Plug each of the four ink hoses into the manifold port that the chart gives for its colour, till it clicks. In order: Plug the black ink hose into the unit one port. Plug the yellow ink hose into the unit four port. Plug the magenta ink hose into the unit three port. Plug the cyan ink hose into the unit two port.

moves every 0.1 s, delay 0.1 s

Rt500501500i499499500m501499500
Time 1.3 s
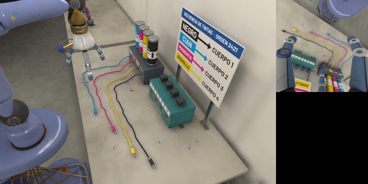C542 R451613412500600497466503594142t500418647i570541647m430541647e376566383

Ri496498501m504498501
Rt500519506i484491505m516491505
Rt500523507i484491505m516491505
Rt500523506i484491504m516491504
Rt500527502i484491502m516491502
Rt500530498i484491501m516491501
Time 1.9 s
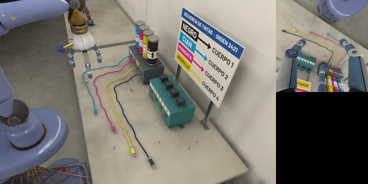C542 R451613412500600497466503594095t500448654i550529652m450529652e376566383

Rt500530495i484491500m516491500
Rt500529492i484491499m516491499
Rt500527489i486492498m514492498
Rt500526486i489494498m511494498
Rt500524483i492496497m508496497
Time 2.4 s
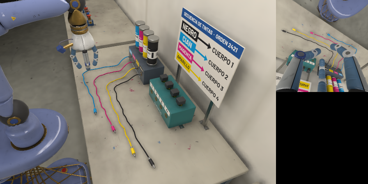C542 R451613412500600497466503594028t500496641i527516651m473516651e376566383

Rt500521481i494497497m506497497
Rt500518480i496497497m504497497
R504501497500502500500t500515482i497498497m503498497
R509503491501506500500t500511480
R518507484502512500500t500506491
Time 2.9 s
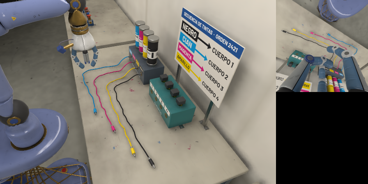C542 R452613411500600498470502595032t500526611i520512646m480512646e377566384

R525511478503517501500t500501495
R532515473503523501500t500499497
R536519470504530500500
R535520471504534499500t500500496
R531520474505535498500t500500496
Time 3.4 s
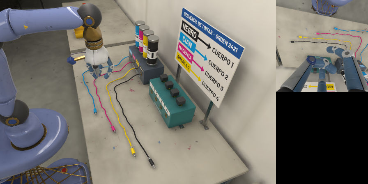C542 R467620399498600504508496600033t500527604i520512646m480512646e385567385

R527518476505535498500t500500496
R523516478504535497500
R521516480504535496500
R520516483503535496500
R519516484503535496500t500501501
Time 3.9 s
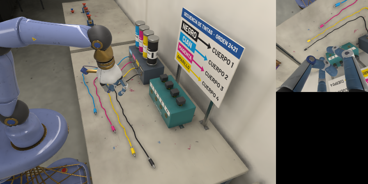C542 R480629387507599511565487575033t500527599i520512646m480512646e392569385

R519516485503535495500
R518516485502535494500t500501502
R518517485501535494500
R518518486501535495500t500500502
R518519487501535494500
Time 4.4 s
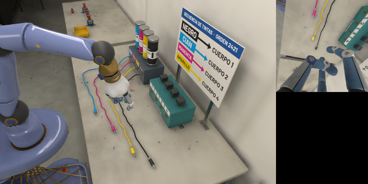C542 R491639378521598505596478516033t500528601i520512646m480512646e395570385

R518520486500535494500t500500501
R518521486499535494500
R519524485498535495500
R520527485497535495500
R521531484496535495500
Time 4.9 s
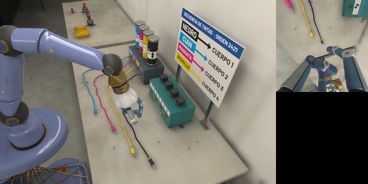C542 R501651370527595487585470457033t500528603i520512646m480512646e404573390

R523535484496534495500
R525542483496533495500
R525550483496532496500e547537527
R520551486496525497500
R514547490497514498500
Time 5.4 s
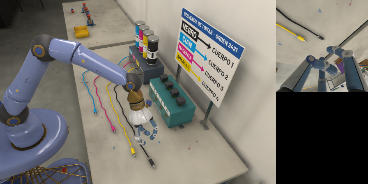C542 R512674360520592467547462421034t500528602i520512646m480512646e425588402

R508537493499506499500
R504526497
R501516500
R500510501
hold
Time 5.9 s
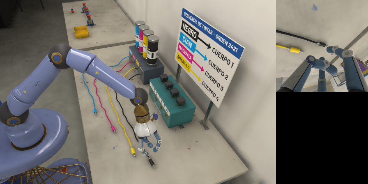C542 R515687358519592465543461418034t500528602i520512646m480512646e432595403

hold
R499500500
hold
hold
R500501500
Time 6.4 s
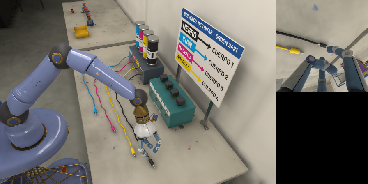C542 R514687358519592465543461419033t500528603i520512646m480512646e432595403

R500509500
R499518500
R499523500
R499522500
R499518500
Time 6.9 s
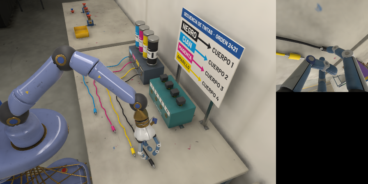C542 R514695359519592465543461419034t500528602i520512646m480512646e434598404

R500513500
R500508500
R500505500
hold
hold
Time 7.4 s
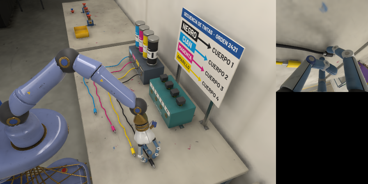C542 R514700359519592465543461419034t500528602i520512646m480512646e436601404

hold
hold
Ri494496501m506496501
hold
Ri494496501m506496501
Ri493496500m507496500
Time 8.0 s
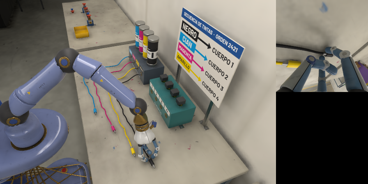C542 R514700359519592465543461419026t500528602i515509647m484509647e436600404

Ri492496499m508496499
hold
Ri492496498m508496498
Ri491495497m509495497
Ri490495497m510495497
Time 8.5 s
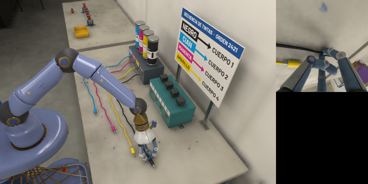C542 R514700358519592465543460419018t500528603i510505648m490505648e436600404

Ri488495495m512495495
Ri485495492m515495492
Rt500500497i486496492m514497492
R500501501500500500500
R500499501
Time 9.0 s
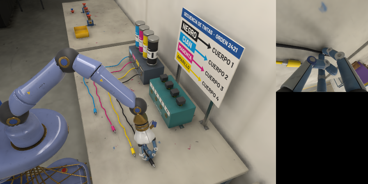C542 R514699359519592465543460419016t500528600i509504648m490504648e436600404

R500496500
R499490500
R499485501
R498482504
R498482505
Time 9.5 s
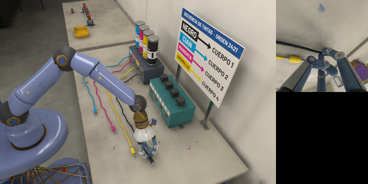C542 R514694359519592465543460419016t500528599i509503648m490503648e433597404

R499488504
hold
hold
hold
R498496505500498500500
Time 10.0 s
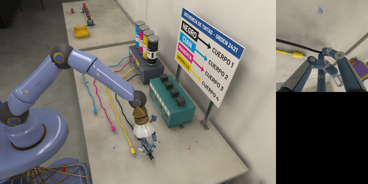C542 R514691360519592465543460419016t500528600i509503648m490503648e432596405

R496492512500496500500
R494489521500493500500
R492487530500490500500
R489488536500486501500
R487489540500483500500
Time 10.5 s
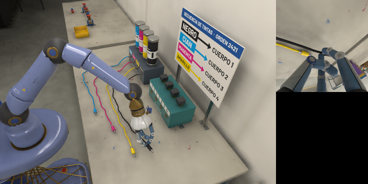C542 R510686373524592469554460426016t500528599i509503648m490503648e424590408

R488491539500480500500
R489492537500479501500
R491494534500479501500
R493496532501479501500
R493497530501479501500
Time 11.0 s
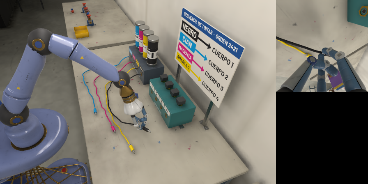C542 R505682392534592479578460451016t500528600i509503648m490503648e414582408

R494498529501479501500
R494499529501478500500
R494499530500478500500
R494499530500479500500
R494500531501479501500
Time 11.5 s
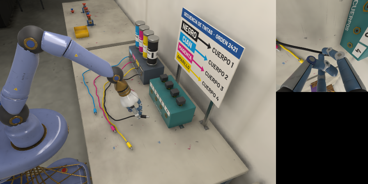C542 R503682408539592493591461484016t500528599i509503648m490503648e410578404

R495500533501479501500
R495501536501479501500
R495503541500479500500
R495504545500480500500
R498506550501482500500
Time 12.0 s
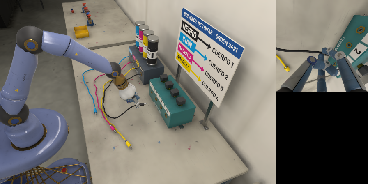C542 R500683426538592506591462516016t500528600i509503648m491503647e410578402

R502507551501485501500
R508508543501491501500
R512507532
R514505519
R513503509
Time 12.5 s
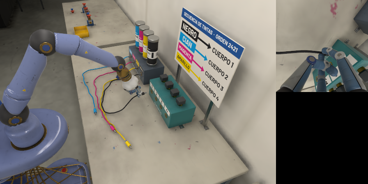C542 R504686448535593513587463531016t500528599i510502648m491503647e417585410

R509501503
R506500501500500499500
hold
hold
hold
R504499499
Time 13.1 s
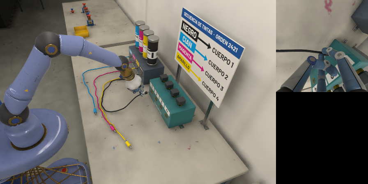C542 R507687449536592514587462531016t500528599i509502648m491503647e419587411

R509499499
R510499500
R507499502
R504499503
R503499503
